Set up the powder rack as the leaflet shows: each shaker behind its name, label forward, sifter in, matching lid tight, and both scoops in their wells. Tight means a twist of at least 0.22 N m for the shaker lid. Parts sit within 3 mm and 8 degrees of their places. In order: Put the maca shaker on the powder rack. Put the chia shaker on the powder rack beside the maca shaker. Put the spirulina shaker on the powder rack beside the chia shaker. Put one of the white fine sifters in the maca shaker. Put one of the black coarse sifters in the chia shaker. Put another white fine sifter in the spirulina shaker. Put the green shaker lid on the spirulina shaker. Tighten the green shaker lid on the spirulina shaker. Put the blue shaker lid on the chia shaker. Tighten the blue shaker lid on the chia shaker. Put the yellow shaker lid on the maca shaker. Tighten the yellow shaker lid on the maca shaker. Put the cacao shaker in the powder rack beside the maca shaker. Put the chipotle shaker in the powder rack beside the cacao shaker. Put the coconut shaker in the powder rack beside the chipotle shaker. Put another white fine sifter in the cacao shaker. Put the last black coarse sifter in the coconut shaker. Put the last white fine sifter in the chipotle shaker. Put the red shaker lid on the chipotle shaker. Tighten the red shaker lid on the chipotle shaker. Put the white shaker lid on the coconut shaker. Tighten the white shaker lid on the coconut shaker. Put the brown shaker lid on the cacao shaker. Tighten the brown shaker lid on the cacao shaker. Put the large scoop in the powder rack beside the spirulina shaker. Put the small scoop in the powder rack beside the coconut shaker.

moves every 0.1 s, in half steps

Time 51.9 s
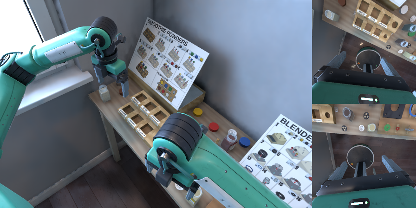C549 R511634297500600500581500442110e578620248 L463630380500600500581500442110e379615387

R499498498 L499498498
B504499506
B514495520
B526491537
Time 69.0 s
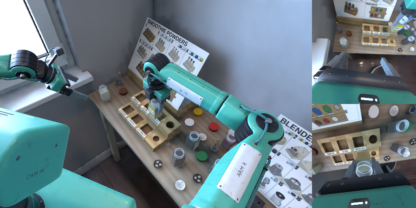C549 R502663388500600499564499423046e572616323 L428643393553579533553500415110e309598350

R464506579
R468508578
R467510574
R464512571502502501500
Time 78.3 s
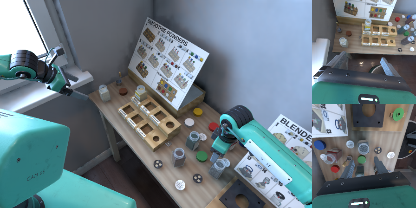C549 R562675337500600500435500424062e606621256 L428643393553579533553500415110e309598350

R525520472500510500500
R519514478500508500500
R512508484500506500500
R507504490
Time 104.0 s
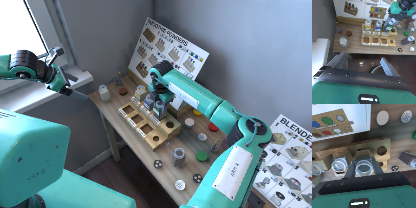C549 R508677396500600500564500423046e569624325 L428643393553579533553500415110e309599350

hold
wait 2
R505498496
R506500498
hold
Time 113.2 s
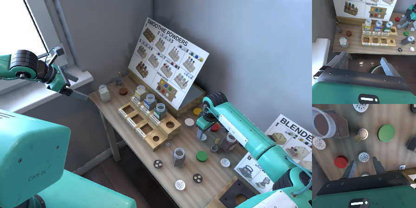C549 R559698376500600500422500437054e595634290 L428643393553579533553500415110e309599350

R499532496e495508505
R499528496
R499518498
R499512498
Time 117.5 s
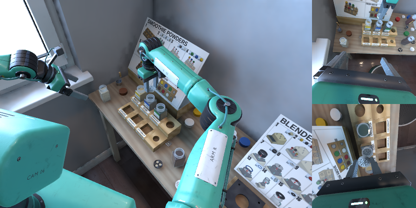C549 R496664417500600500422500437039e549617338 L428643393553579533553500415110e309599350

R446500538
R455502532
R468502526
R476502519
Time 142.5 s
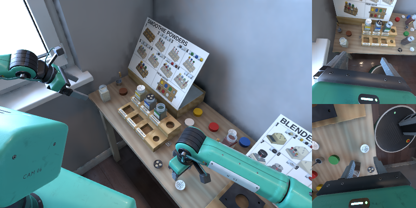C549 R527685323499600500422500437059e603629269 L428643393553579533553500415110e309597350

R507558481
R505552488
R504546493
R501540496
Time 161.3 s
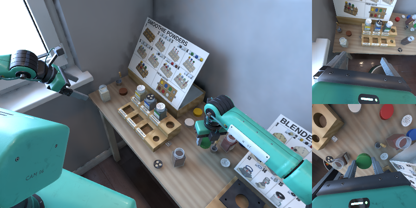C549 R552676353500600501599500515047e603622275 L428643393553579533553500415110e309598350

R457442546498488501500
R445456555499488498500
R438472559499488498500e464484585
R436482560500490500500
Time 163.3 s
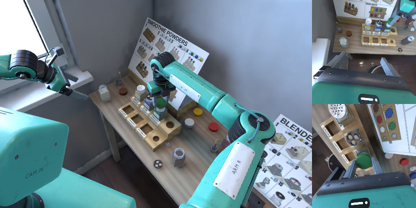C549 R508669397500600500591500541047e569619326 L428643393553579533553500415110e309598350

hold
R501500496
R503502495
hold
R503502495
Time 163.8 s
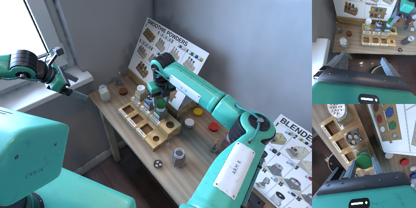C549 R508669397500600500591500541047e569619325 L428643393553579533553500415110e309598350

R503502495
R503502495
R503504495
R501504498
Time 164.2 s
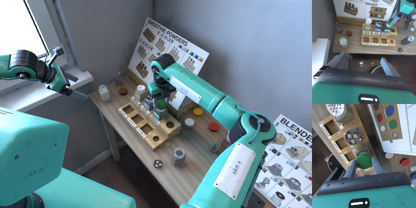C549 R509670396500600500591500541047e569619325 L428643393553579533553500415110e309598350

R501504498
R499506498
R499506498
R501504498
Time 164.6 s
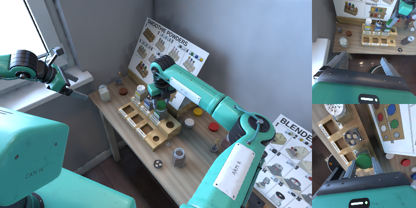C549 R509672396500600500591500541047e569620325 L428643393553579533553500415110e309598350

R501504498
R501504498
R501502498
R501504498
R501506498
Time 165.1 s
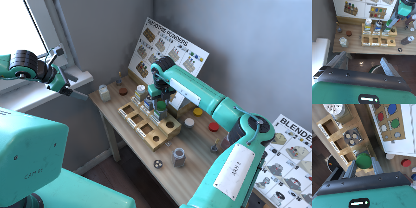C549 R509673396500600500591500541047e569621325 L428643393553578533553500415110e309598350

R501498498
hold
hold
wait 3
R501500498500504500500
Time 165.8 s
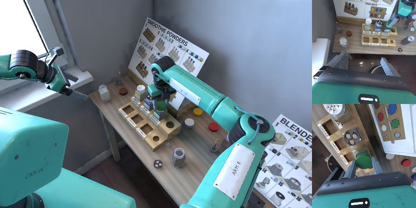C549 R509673396500600500591500540047e569621325 L428643393553579533553500415110e309598350

R501502498500516500500
R501502498500532500500
R502502499500554500500
R502504499500568500500
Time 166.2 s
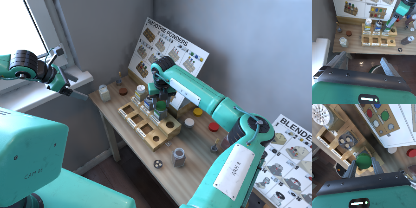C549 R509673396500600500599500511047e569621325 L428643393553578533553500415110e309598350

R501504498500572500500
R501502498500574500500
R501502498500574500500
R501502498500574500500
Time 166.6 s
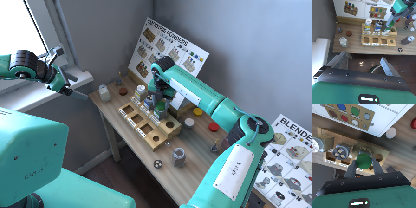C549 R509673396500600500593500463047e569622325 L428643393553579533553500415110e309598350

R501502498500574500500
R501504498500574500500
R501504498500576500500
R501502498500574500500
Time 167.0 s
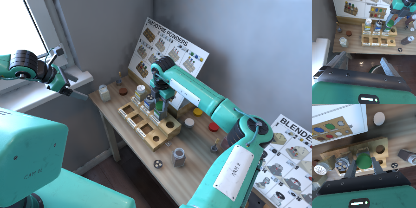C549 R509673396500600500553500415047e569623325 L428643393553579533553500415110e309598350

R501502498500574500500
R501504498500574500500
R501504498500574500500
R501502498500576500500
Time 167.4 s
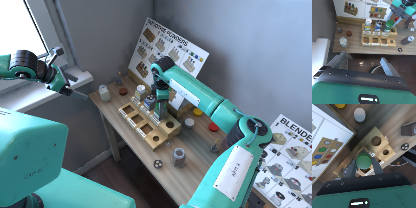C549 R509673396500600500500500400047e569624325 L428643393553579533553500415110e309598350

R501502498500574500500
R501502498500574500500
R501502498500574500500
R501504498500576500500
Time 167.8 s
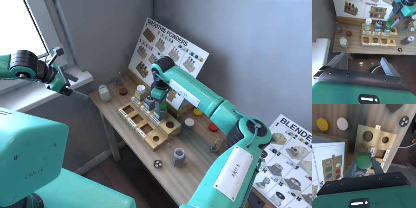C549 R509673396500600500453500412047e569625325 L428643393553579533553500415110e309598350

R501502498500574500500
R501502498500574500500
R501504498500574500500
R501504498500576500500
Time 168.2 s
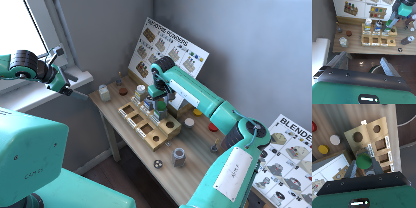C549 R509673396500600500413500451047e569626325 L428643393553579533553500415110e309598350

R501502498500574500500
R501502498500574500500
R501504496500574500500
R501502496500574500500
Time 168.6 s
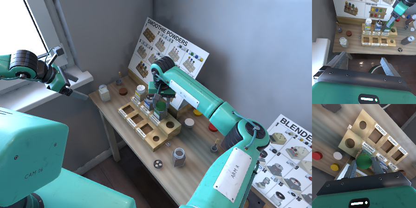C549 R509673396500600500401500511047e568627325 L428643393553579533553500415110e309598350

R501502498500574500500
R501502498500574500500
R501504496500574500500
R501504496500574500500
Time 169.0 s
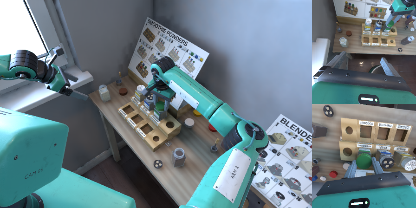C549 R509673396500600500418500557047e568629325 L428643393553579533553500415110e309598350

R501502498500574500500
R499502498500572500500
R499502498500574500500
R499504498500576500500
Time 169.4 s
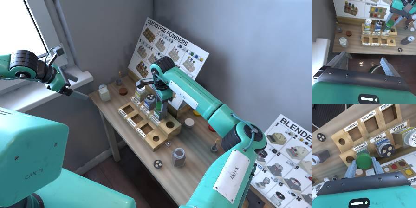C549 R509673396500600500461500592047e567630325 L428643393553579533553500415110e309598350

R501502498501574502500
R501502498501574502500
R499502498500574500500
R499504498500570500500
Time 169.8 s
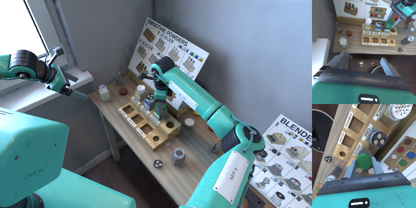C549 R509673396500600500522500598047e567632325 L428643393553579533553500415110e309598350

R499502498500554500500
R501502498500536500500
R501502498500518500500
hold
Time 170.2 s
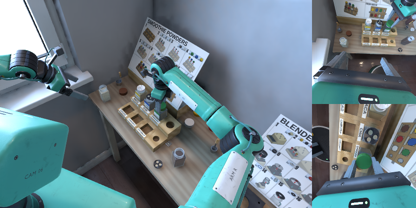C549 R509673396500600500544500590047e567633325 L428643393553579533553500415110e309598350

hold
R501502498500500500510
hold
hold
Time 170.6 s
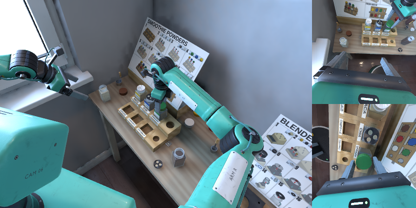C549 R509674396500600499544500590057e567634325 L428643393553579533553500415110e309598350

hold
R499498496502492501500
R499498496502472501500
R501498496500446500500
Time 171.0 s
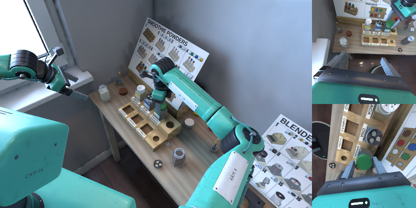C549 R508674396500600500535500594057e567634325 L428643393553579533553500415110e309598350

R501498498500422500500
R499498498500406500500
R501498498500400500500
R501498498500398500500
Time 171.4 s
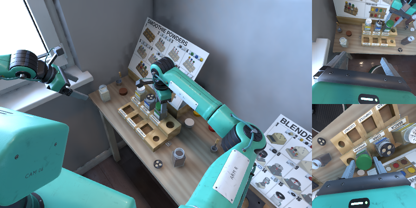C549 R508674396500600500459500591057e567631325 L428643393553579533553500415110e309598350

R501498498500396500500
R499498498500398500500
R501498498502396499500
R501498498502396501500
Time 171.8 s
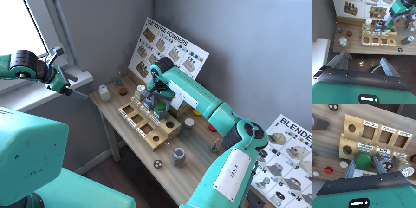C549 R508674396500600500406500535057e568628325 L428643393553579533553500415110e309598350

R501498496500398500500
R501498496500398500500
R501498498500396500500
R501498498500400500500
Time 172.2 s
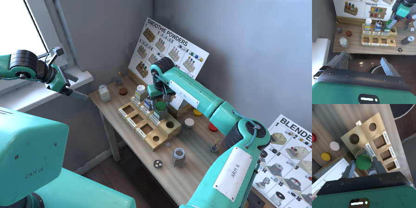C549 R509674396500600500409500459057e569626325 L428643393553579533553500415110e309598350

R501498498500398500500
R501498498500396500500
R499498498500396500500
R499498498500398500500
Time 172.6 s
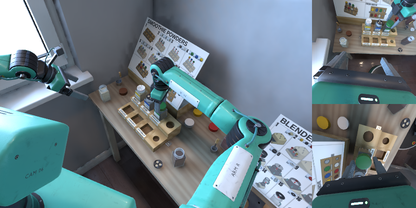C549 R509674396500600500465500406057e569624325 L428643393553579533553500415110e309598350

R501498498500398500500
R501498498500398500500
R501498498500398500500
R501498498498396501500
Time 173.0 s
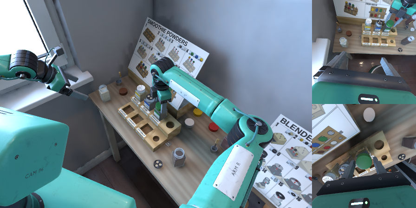C549 R509674396500600500541500409057e569623325 L428643393553579533553500415110e309598350

R501498498498398501500
R501498498500396500500
R501498498500398500500
R499498496500398500500
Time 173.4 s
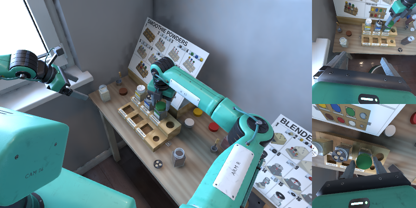C549 R509674396500600500590499456057e569622325 L428643393553579533553500415110e309598350

R499498498501398502500
R501498498500404500500
R503498497500426500500
R501498498500452500500
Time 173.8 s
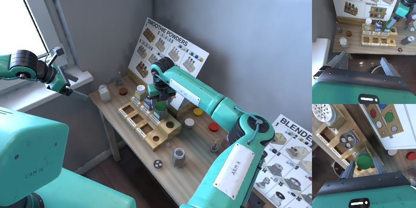C549 R508674396500600500596500527057e569621325 L428643393553579533553500415110e309598350

R501498498500478500500
hold
hold
R501498498500500500497
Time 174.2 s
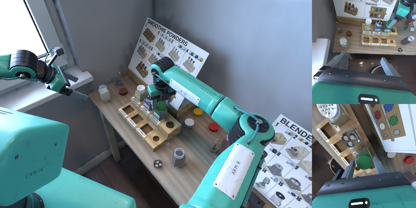C549 R508674396500600500594500533057e569621325 L428643393553579533553500415110e309598350

hold
R499498498500500500497
hold
R501498498502500499497
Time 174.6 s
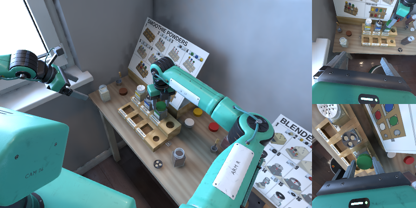C549 R508674396500600500594500533048e569621325 L428643393553579533553500415110e309598350

hold
R501498498500500500497
hold
R501498498500500500497
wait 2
R501498498500500500497
hold
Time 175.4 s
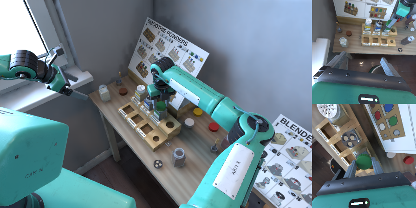C549 R508674396500600500594500533046e569621325 L428643393553579533553500415110e309598350

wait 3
R501498496
hold
hold
R503498497500502500500
R503500497500510500500
R501502498500520500500
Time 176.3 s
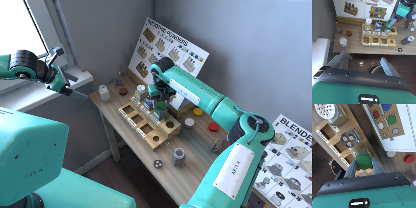C549 R509674396500600500595500530046e569621325 L428643393553579533553500415110e309598350

R501504496500536500500
R501504496500552500500
R501504498500560500500
R501504498500564500500
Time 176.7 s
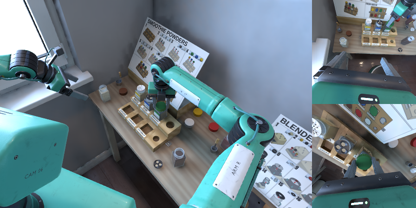C549 R509674396500600500599500489046e569621325 L428643393553579533553500415110e309598350

R501502496500564500500
R501502496500562500500
R501502498500562500500
R501504498500562500500
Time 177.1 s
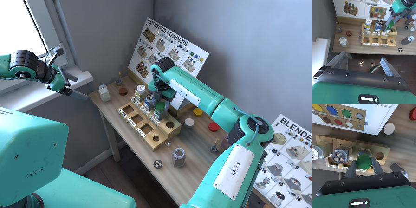C549 R509674396500600500583500444046e569622325 L428643393553579533553500415110e309598350

R499502496500564500500
R499502496500564500500
R501504498500564500500
R501504498500564500500
